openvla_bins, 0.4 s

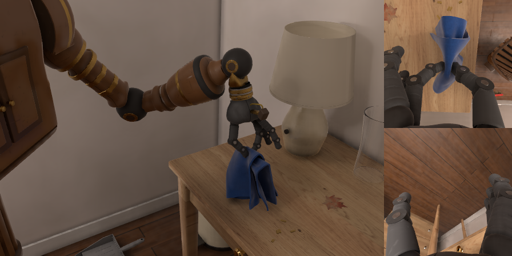R 10 478 585, 1 87 49, 27 -47 84, 126, tips 0 -75 145, 23 74 147, 0 74 147, -23 74 147. L 151 59 1010, 17 94 30, -90 27 -33, 4, tips 0 11 144, 23 -77 145, 0 -10 147, -23 -78 145. Camera 722, -1 -87 -49

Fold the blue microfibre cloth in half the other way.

128 128 128 128 128 128 255 128 128 128 128 128 128 128 128 128 128 128 128 83 142 91 112 158 126 0 128 128 128 128 128 128 128 128 128 128 128 128
